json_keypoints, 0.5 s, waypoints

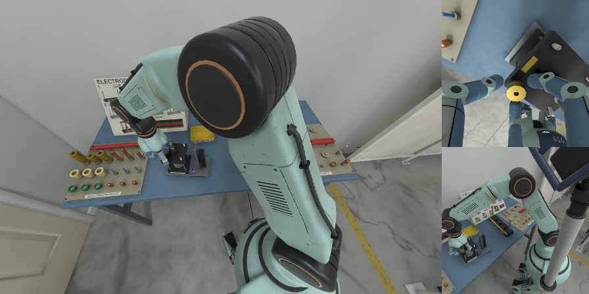R 428 269 1010, 0 0 -100, -29 -96 0, 36, tips 0 -26 146, 23 13 146, -23 13 147. Base. Head -24 54. Camera 39 180 1520, 53 -24 -81, -41 -91 0
{"arm": {"points": [427.8, 268.5, 1129.6, 436.0, 296.0, 1009.7, 419.4, 242.0, 1009.5], "thumb": [0.0, -25.8, 146.5], "index": [23.3, 12.8, 146.4], "middle": [-22.6, 13.2, 146.9]}, "base": [0.0, 0.0, 0.000], "head": [-0.419, 0.948]}

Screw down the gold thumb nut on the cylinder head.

{"arm": {"points": [428.4, 268.5, 1130.6, 414.2, 292.9, 1010.7, 441.9, 244.7, 1010.5], "thumb": [0.0, -25.6, 146.0], "index": [22.6, 12.9, 146.4], "middle": [-22.4, 13.0, 146.0]}}
